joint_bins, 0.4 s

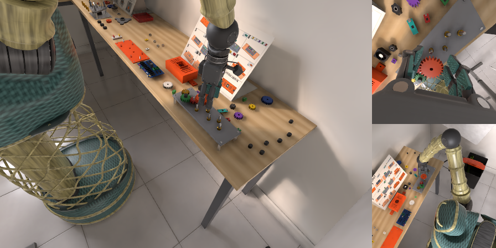R joints 159 19 -18 129 -25 -26 60, 522 -434 126, 0 -1 -100, -88 -47 0, 58. Torso joints 563. Base. Camera 128 -789 568, 42 50 -75, 81 -58 7

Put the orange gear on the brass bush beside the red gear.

124 126 127 135 130 140 129 110 128 128 128 128
